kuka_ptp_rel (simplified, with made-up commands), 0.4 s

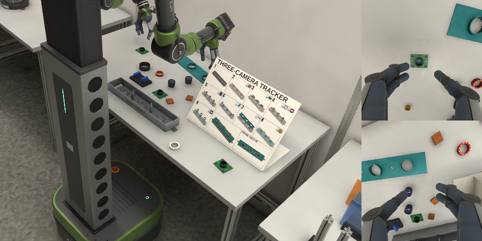R joints -3 5 89 39 -82 104, 513 -132 145, 0 0 -100, -23 -97 0, 57, tips 0 -37 146, 12 36 147, -12 36 147. L joints 20 14 70 37 -100 67, 513 311 103, 0 0 -100, -7 -100 0, 50, tips 0 34 146, 12 -33 147, -12 -33 147. Torso joints 816. Base. Camera -802 -1130 1123, 59 50 -63, 70 -71 8

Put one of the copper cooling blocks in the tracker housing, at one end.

R: PTP_REL {A1 -0.02, A2 -0.04, A3 0.07, A4 -0.01, A5 0.00, A6 0.03}
R: GRIP(57.0)
L: PTP_REL {A1 0.03, A2 -0.03, A3 0.05, A4 0.01, A5 -0.02, A6 -0.02}
L: GRIP(50.8)
SET_base({forward 15.2, left -2.7, turn_left -0.58})
